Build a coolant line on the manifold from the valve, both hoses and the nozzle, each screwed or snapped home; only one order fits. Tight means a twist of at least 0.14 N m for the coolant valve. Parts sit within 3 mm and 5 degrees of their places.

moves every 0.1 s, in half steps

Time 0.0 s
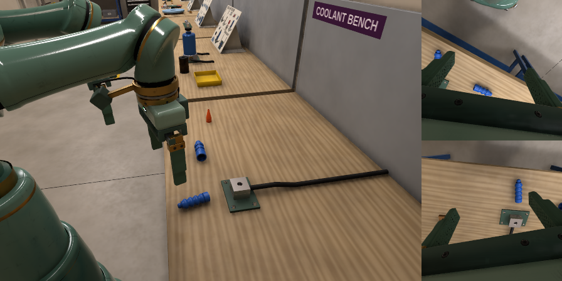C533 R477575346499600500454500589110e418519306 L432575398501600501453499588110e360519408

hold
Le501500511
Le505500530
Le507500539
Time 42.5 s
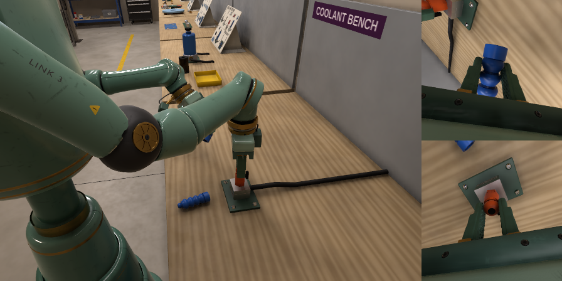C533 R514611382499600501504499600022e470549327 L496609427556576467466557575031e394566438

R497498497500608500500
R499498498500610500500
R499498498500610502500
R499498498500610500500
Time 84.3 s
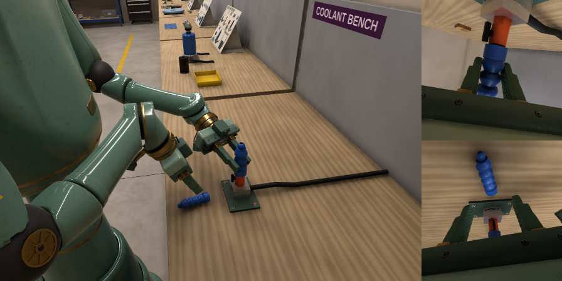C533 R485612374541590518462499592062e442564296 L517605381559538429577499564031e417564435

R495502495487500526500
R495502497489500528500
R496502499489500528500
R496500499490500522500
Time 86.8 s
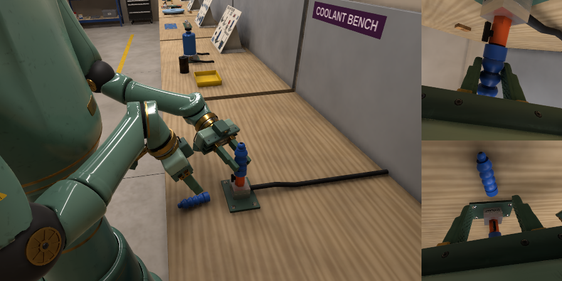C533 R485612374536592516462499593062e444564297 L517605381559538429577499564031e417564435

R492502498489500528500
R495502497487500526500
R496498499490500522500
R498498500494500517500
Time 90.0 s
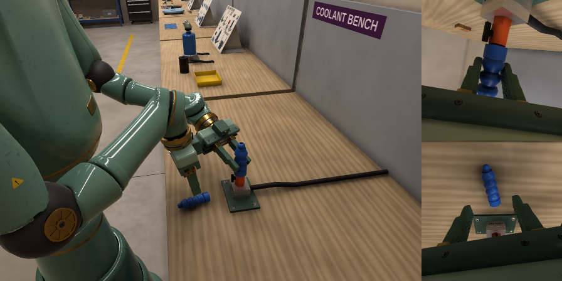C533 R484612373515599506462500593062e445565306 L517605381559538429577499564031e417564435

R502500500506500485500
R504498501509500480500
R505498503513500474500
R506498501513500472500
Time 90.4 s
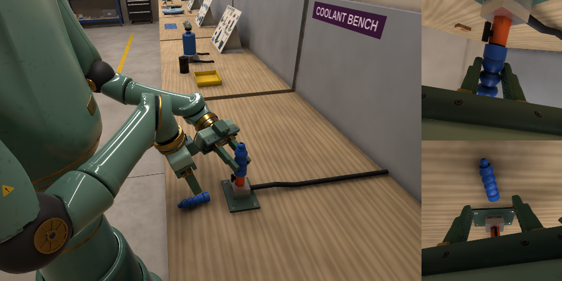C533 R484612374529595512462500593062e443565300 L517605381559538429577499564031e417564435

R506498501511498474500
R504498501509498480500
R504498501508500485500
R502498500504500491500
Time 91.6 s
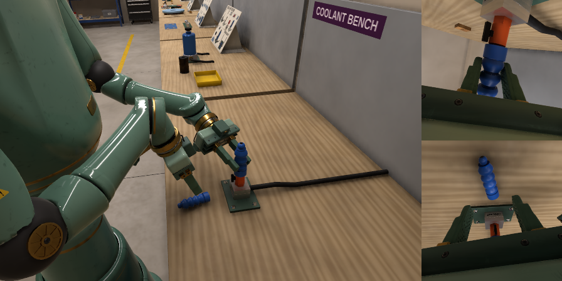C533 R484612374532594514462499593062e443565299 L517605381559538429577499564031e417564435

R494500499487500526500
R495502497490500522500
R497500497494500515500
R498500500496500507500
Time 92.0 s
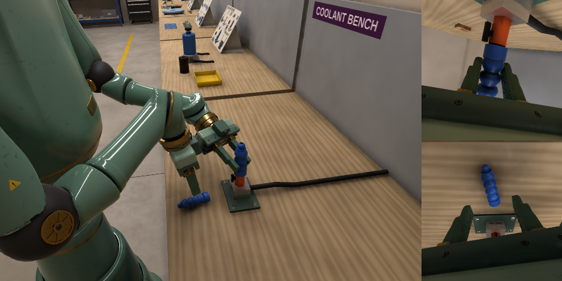C533 R483612373515599507462499593062e444565305 L517605381559538429577499564031e417564435

R500500500
hold
hold
R502500499503500495500
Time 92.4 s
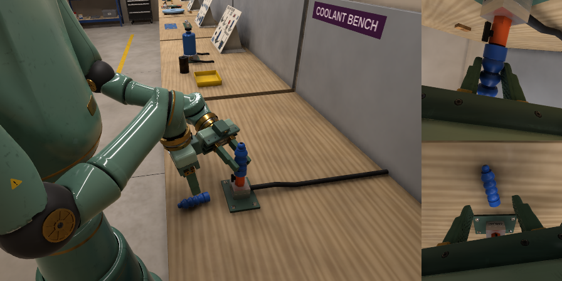C533 R483612373516599507462500593062e444565306 L517605381559538429577499564031e417564435

R504500501505500487500
R506498501509500480500
R506496501513500474500
R508498502513500472500
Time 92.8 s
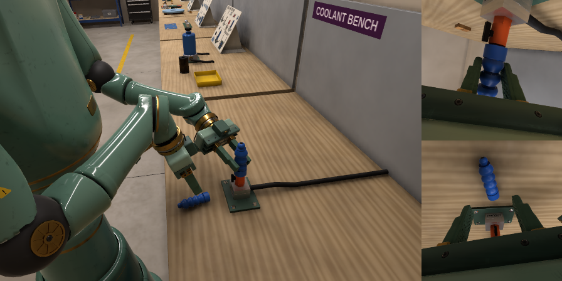C533 R484612374531594514462499593062e443565301 L517605381559538429577499564031e417564435

R506498501511500474500
R504498501509500480500
R502498500508500485500
R502498500504498491500
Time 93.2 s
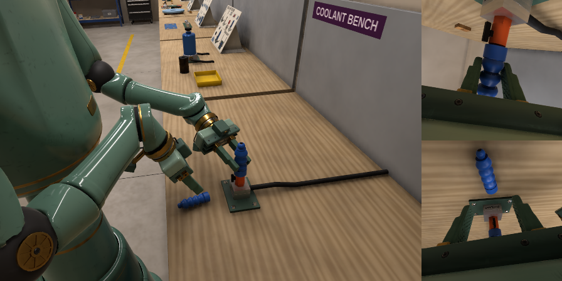C533 R485612374543588519462499593062e442565295 L517605381559538429577499564031e417564435

hold
hold
hold
R498500500496502507500
R498500500492502515500
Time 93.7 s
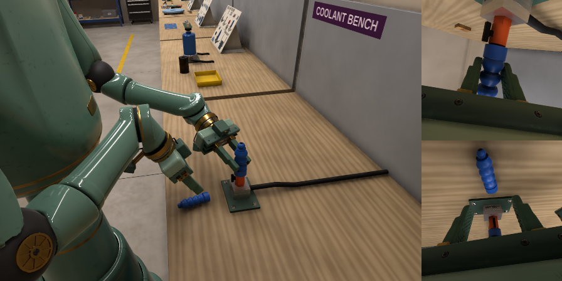C533 R485612374543588519462499593062e441565296 L517605381559538429577499564031e417564435

R497502497491500520500e511500521
R495502497489500526500e512500526
R495502497489500528500e508500533
R494502499489500526500e506500534
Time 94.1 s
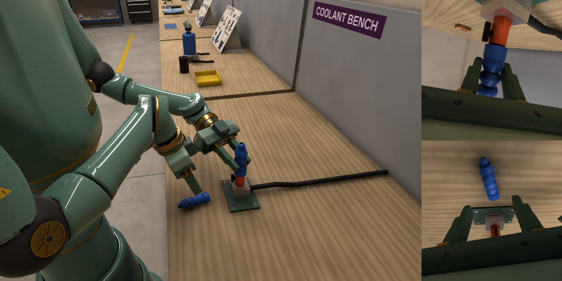C533 R484612373526596511462499593062e443565301 L517605381559538429577499564031e417564435

R496500499490500522500
R496500499492500516500
hold
hold
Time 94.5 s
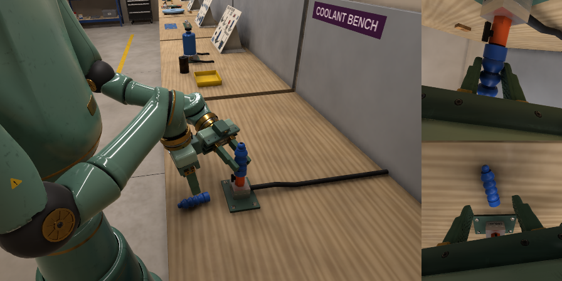C533 R483612373515599506462500593062e444565306 L517605381559538429577499564031e417564435

hold
R504500499503500495500
R506498501506500485500
R506498501510500478500
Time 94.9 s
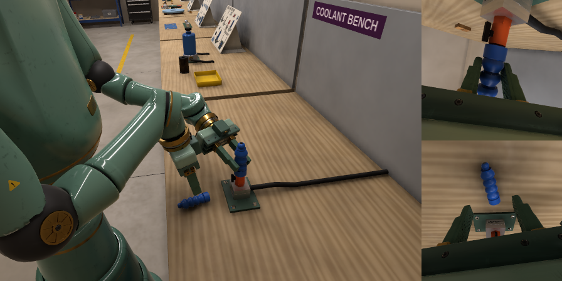C533 R484612374520598508462500593062e444565304 L517605381559538429577499564031e417564435

R506500501513500474500
R506500500513500474500
R506498501511500474500
R504498501510500478500
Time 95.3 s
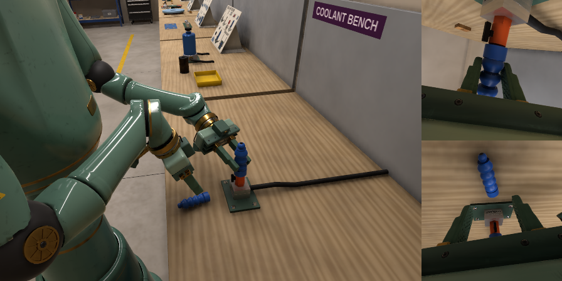C533 R485612374538591516462499593062e442565298 L517605381559538429577499564031e417564435

R502498500508500484500
R502498500
hold
hold
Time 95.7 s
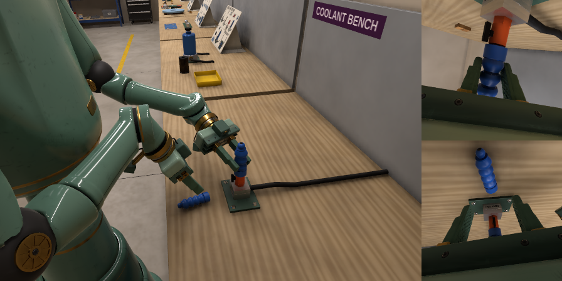C533 R485612374545587519462499593062e441565295 L517605381559538429577499564031e417564435

hold
R499502498497500505500
R497502497495500513500
R496502499490500522500e512500519
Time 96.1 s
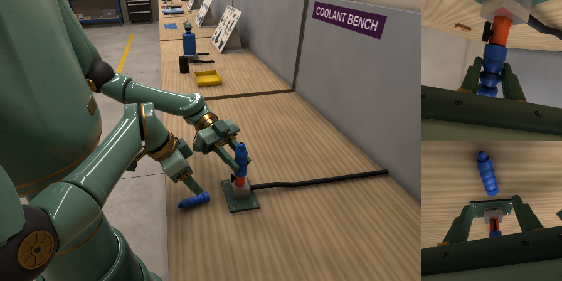C533 R485612374541590518462499593062e441565296 L517605381559538429577499564031e417564435

R494502499487500526500
R494500499487500528500
R495500497489500528500
R495500497492498523500
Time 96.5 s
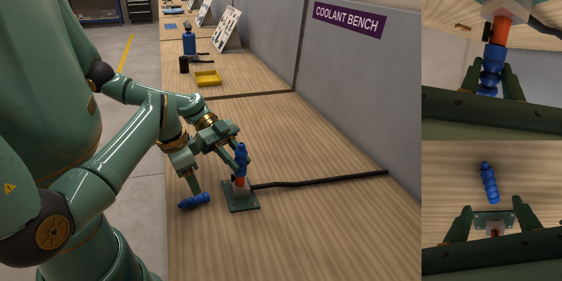C533 R484612373520598509462499593062e443565303 L517605381559538429577499564031e417564435

R497500497494500515500
R498500500496500507500
R500500500
hold
hold
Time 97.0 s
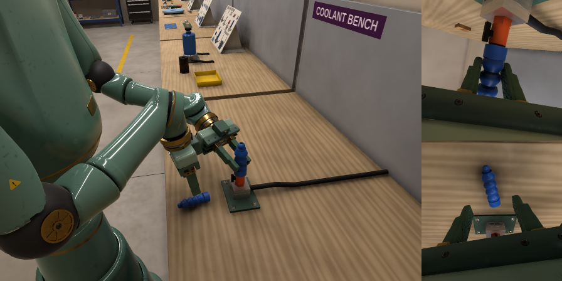C533 R483612373515599507462500592062e444565306 L517605381559538429577499564031e417564435

R502498499502500492500
R504498501506500485500
R506500501509502480500
R505498503512502476500
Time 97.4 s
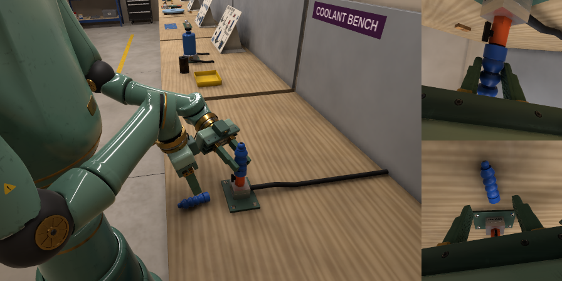C533 R484612373525596510462500593062e443565303 L517605381559538429577499564031e417564435

R505498503513500474500
R505498503511500474500
R506498501510500478500
R504498501508500484500
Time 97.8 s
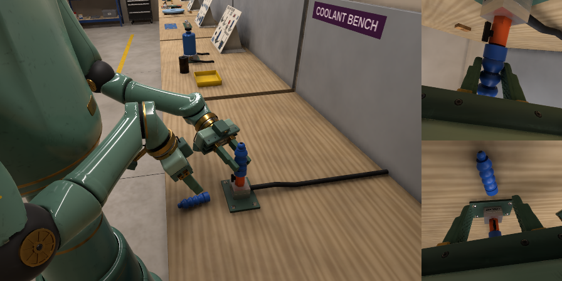C533 R485612374540590517462499593062e441565297 L517605381559538429577499564031e417564435

R502498500
hold
hold
R500500498497500505500
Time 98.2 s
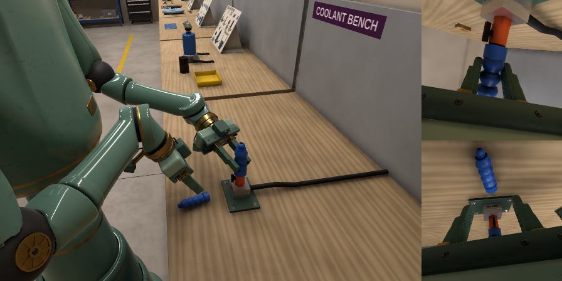C533 R485612374545587519462499593062e441565295 L517605381559538429577499564031e417564435

R499502498493500513500e512498511
R496504499491498520500e513498520
R494502499489498526500
R495502497489500528500
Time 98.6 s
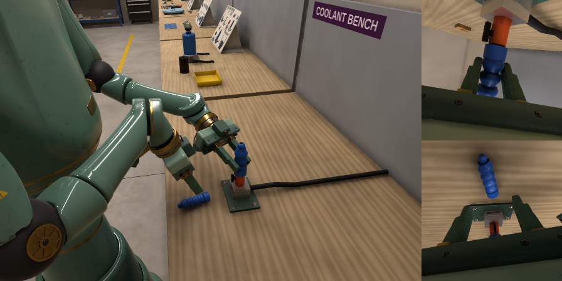C533 R485612374532594514462500592062e443565299 L517605381559538429577499564031e417564435

R495502497489500528500
R495500497490500522500
R496500499492500515500
R498500500496500507500
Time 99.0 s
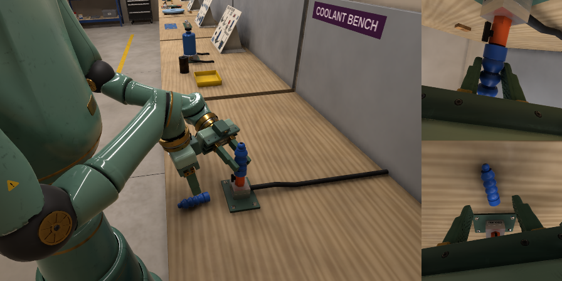C533 R484613373516598507462500592062e444565306 L517605381559538429577499564031e417564435

hold
hold
R502500500503500495500
R504500501505500487500
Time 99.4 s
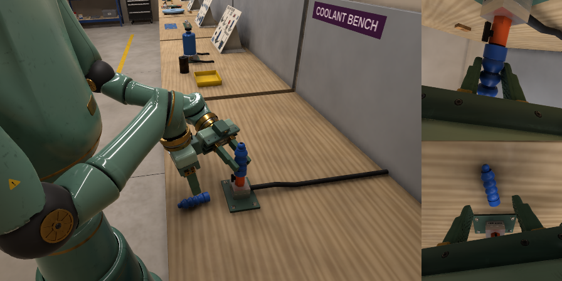C533 R484613373517598507462500592062e444565305 L517605381559538429577499564031e417564435

R506500500509500480500
R506498501513502474500
R506498501513500472500
R506498501511500474500
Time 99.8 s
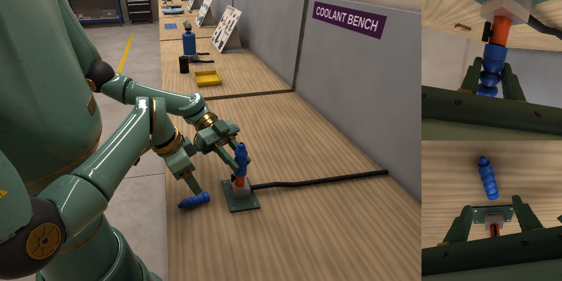C533 R485613374534593515462499592062e442565299 L517605381559538429577499564031e417564435

R506498501510500478500
R503498503508500485500
R501498502504500493500
R500500500
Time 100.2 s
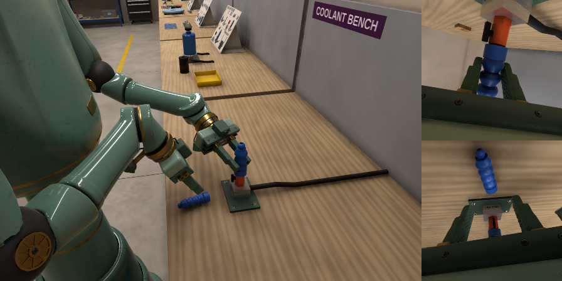C533 R485612374544588519462499592062e441565296 L517605381559538429577499564031e417564435

Re507498496
hold
hold
R500500498497500505500
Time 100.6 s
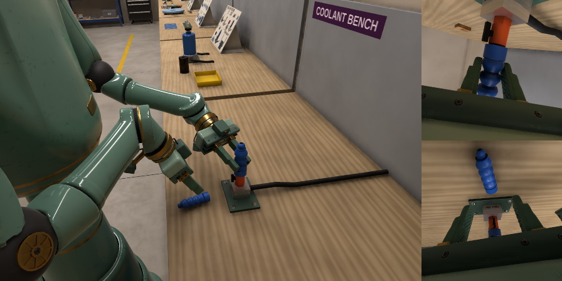C533 R485613374545587519462499592062e442564295 L517605381559538429577499564031e417564435

R499500498495500513500
R497500497491500520500
R495502497489500526500
R492502498489500528500
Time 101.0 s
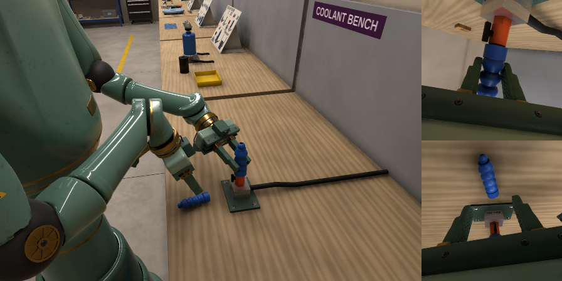C533 R485612374534593515462499593062e442565299 L517605381559538429577499564031e417564435

R493500496487500526500
R495498497490500522500
R496500499494500517500
hold
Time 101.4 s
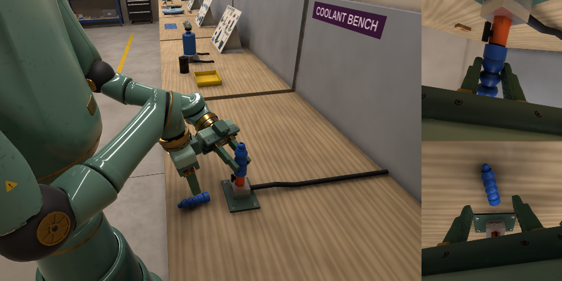C533 R483612373516598507462499592062e443565306 L517605381559538429577499564031e417564435

R500500498
hold
hold
R502500500501500494500
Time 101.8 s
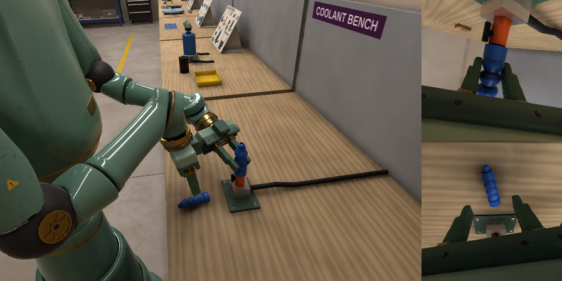C533 R483612373516599507462499593062e443565306 L517605381559538429577499564031e417564435

R504498501505500487500
R506498501509500480500
R508498502511500474500
R508498502511500472500e499498465
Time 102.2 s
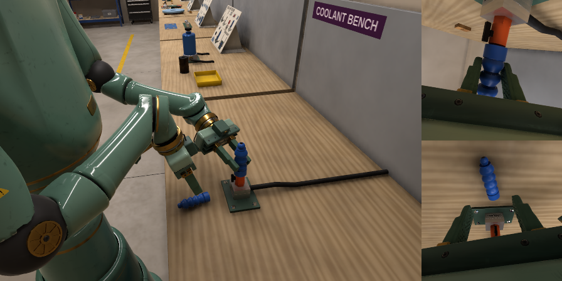C533 R485612374531594513462500593062e442565301 L517605381559538429577499564031e417564435

R505498503511500472500e500498467
R504498501510500478500
R502498500508500485500
R502498500504500493500
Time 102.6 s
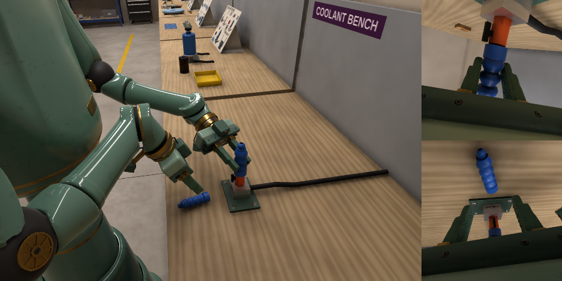C533 R485612374545588519462499593062e442565296 L517605381559538429577499564031e417564435

hold
R500500500
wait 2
R500502498499500506500
R499502498495500513500
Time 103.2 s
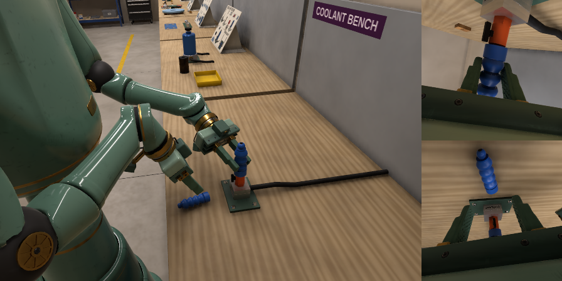C533 R485612374542589518462499593062e441565296 L517605381559538429577499564031e417564435

R497502497490500522500
R494502499489500526500
R494500499489500528500
R494500499489500526500
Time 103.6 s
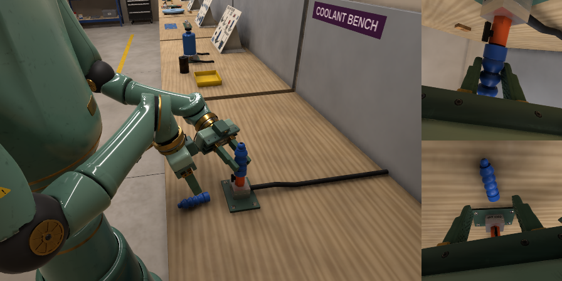C533 R484612373524596511462499593062e442565302 L517605381559538429577499564031e417564435

R494500499490500522500
R496500499492500516500
R498500500
R500500500500500502500
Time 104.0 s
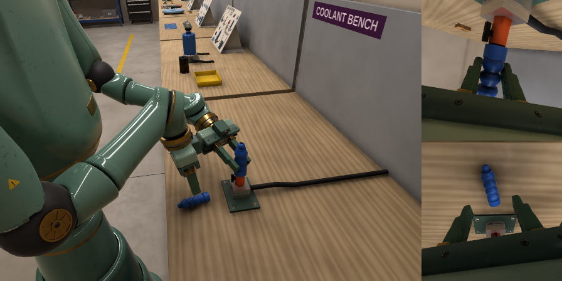C533 R483612373515599506462500593062e443565307 L517605381559538429577499564031e417564435

hold
hold
R502500499504500493500
R504500499506500485500
R506500500509500480500
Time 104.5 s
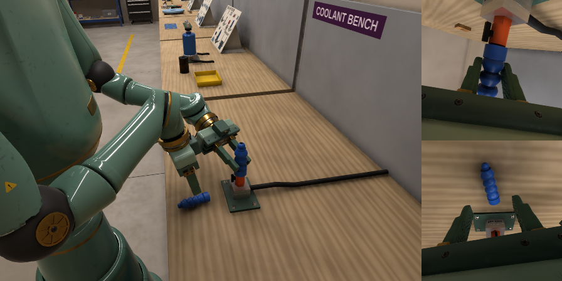C533 R484612373520598509462500593062e442565305 L517605381559538429577499564031e417564435

R506500501511500474500e501498463
R506498501511500472500
R506498501513500474500
R506498501509498480500
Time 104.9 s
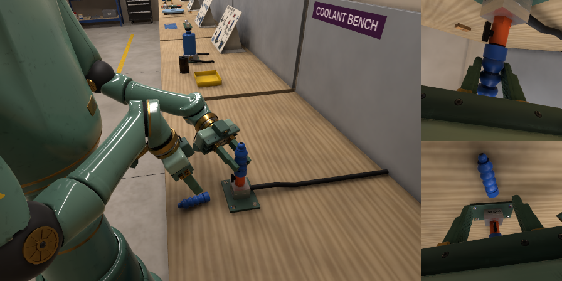C533 R485612374538591516462499593062e442565297 L517605381559538429577499564031e417564435

R504498501508498485500
R502500500504500491500
hold
hold
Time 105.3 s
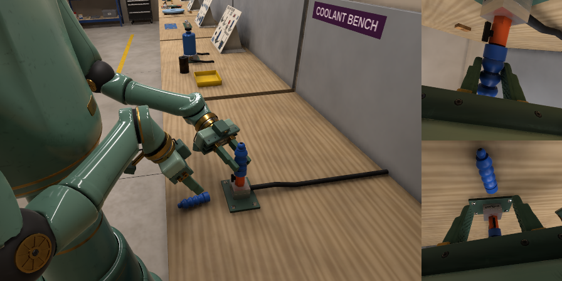C533 R485612374545587520462499592062e441565295 L517605381559538429577499564031e417564435

hold
R500500500498500508500
R499500498494500515500
R497500497491500520500
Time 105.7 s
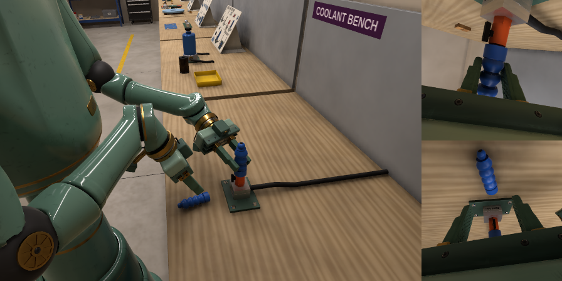C533 R485612374540590518462499592062e442565296 L517605381559538429577499564031e417564435

R494500499489500526500
R492500498489500528500
R492500498487500528500
R494500499490500522500
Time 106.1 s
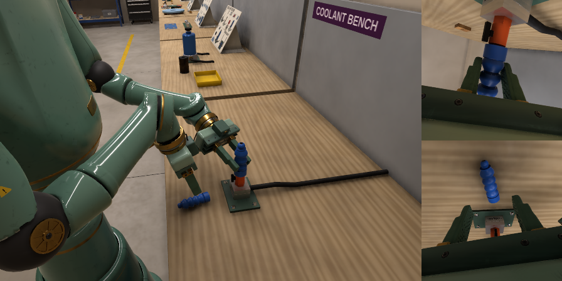C533 R484612373522597510462499592062e442565304 L517605381559538429577499564031e417564435

R496500499494500515500
R499500498496500507500
hold
hold
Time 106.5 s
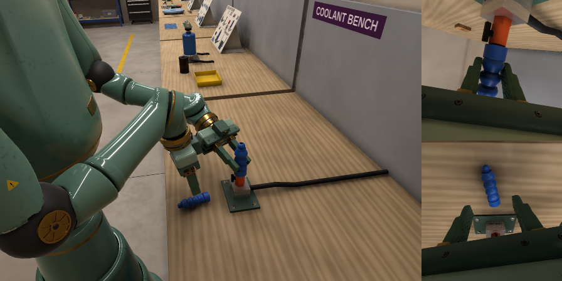C533 R483612373515599507462499592062e443565306 L517605381559538429577499564031e417564435

R502500500501502494500
R504498501505502487500
R506498501509500480500
R506500501511500474500
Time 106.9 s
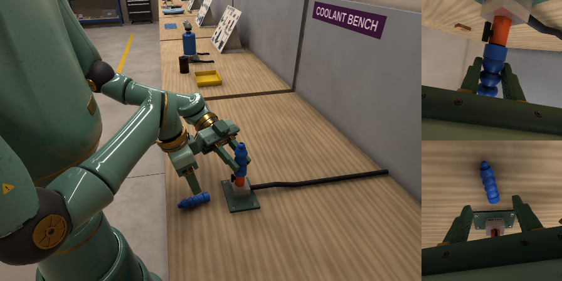C533 R484612374524597510463499593062e442565303 L517605381559538429577499564031e417564435

R505500503511500472500e499496463
R506498501513500472500
R506498501510500478500
R504500501506500485500
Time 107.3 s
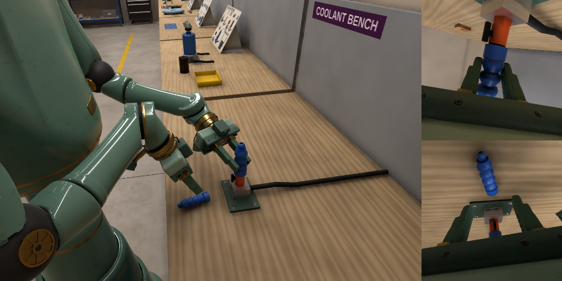C533 R485612374540590517463499593062e441565297 L517605381559538429577499564031e417564435

R502498500504500493500
hold
R500500500
hold
hold
